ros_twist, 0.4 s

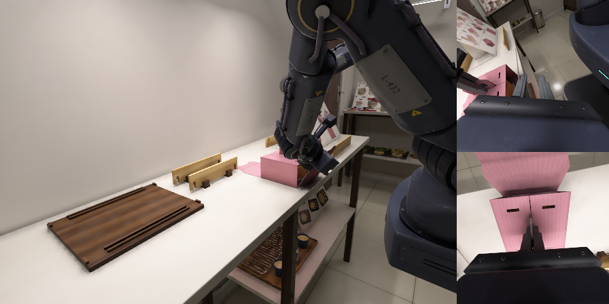R 492 16 930, -1 0 -100, -1 100 0, 2. L 342 60 939, 0 -88 -47, -87 23 -43, 24. Base. Camera 58 739 1179, 69 -67 -28, -71 -71 -4

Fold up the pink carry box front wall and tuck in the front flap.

right_twist: {linear: {x: -0.001, y: -0.006, z: 0.000}, angular: {x: 0.00, y: 0.00, z: 0.00}}
right_gripper: {position: 0.000}
left_twist: {linear: {x: 0.120, y: -0.005, z: 0.031}, angular: {x: 0.00, y: -0.18, z: -0.09}}
left_gripper: {position: 0.025}
cmd_vel: {linear: {x: 0.000, y: 0.000}, angular: {z: 0.000}}
